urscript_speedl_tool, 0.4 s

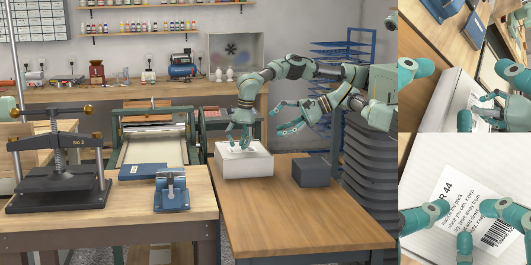R 145 520 1667, -16 99 -2, 98 16 10, 36, tips 0 -26 146, 22 13 146, -23 13 147. L 260 384 1441, -90 42 13, -42 -91 6, 70, tips 0 43 147, 37 -21 147, -37 -22 147. Base. Camera 622, -1 27 96, 100 3 0

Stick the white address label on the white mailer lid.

speedl(in_tool([0.000, 0.004, 0.016, -0.01, 0.02, -0.02]), a=5) # right
rq_move(191) # right
set_thumb([0.000, 0.000, 0.000]) # right
set_index([0.000, 0.000, 0.000]) # right
set_middle([0.000, 0.000, 0.000]) # right
speedl(in_tool([0.000, 0.000, 0.000, 0.00, 0.00, 0.00]), a=5) # left
rq_move(130) # left
set_thumb([0.000, 0.000, 0.000]) # left
set_index([0.000, 0.000, 0.000]) # left
set_middle([0.000, 0.000, 0.000]) # left
set_base([0.000, 0.000, 0.000])
